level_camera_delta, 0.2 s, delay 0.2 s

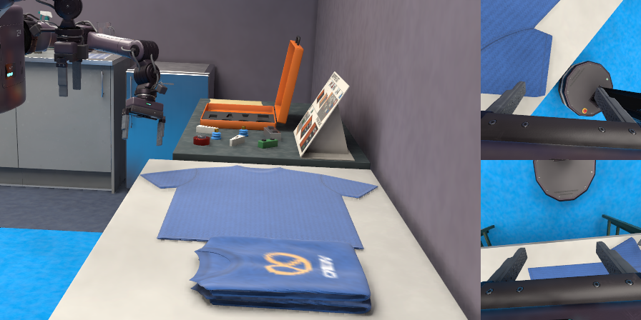R -427 265 1652, 0 100 0, 3 0 100, 110. L -284 460 1950, 0 90 -44, -80 -26 -54, 110. Base. Camera 1387, 1 26 97, 100 -4 0

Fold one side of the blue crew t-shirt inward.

R500501500500500500500 L507517482517535492500 B500500500
